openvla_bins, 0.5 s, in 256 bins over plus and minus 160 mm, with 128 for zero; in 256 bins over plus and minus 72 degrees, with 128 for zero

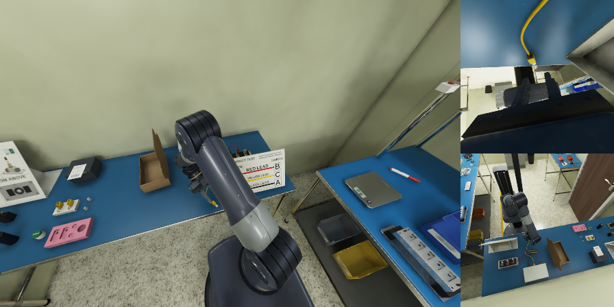R -84 210 729, 56 82 16, 66 -55 51, 32. Base. Camera 737, 0 -68 -74

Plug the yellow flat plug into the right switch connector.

125 148 153 128 128 128 50 128 128 128
